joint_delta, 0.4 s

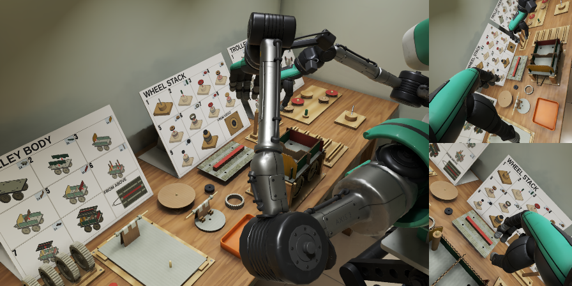R joints 76 25 -55 101 55 -81 30, 539 25 233, 2 8 -100, 83 56 6, 26, tips 15 27 124, 24 67 125, 6 67 125, -10 40 66, -21 39 60. L joints 107 95 -48 123 117 -95 9, 321 310 414, 0 0 -100, -87 50 0, 96, tips 15 12 123, 21 -106 124, 4 -106 125, -13 -107 122, -28 -104 102. Torso joints 233. Base. Camera -204 829 812, 66 -51 -55, -61 -79 1

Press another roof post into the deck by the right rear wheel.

R492539530369551577340501t500500500i500500500m500500500r500501499l500500500 B500500500
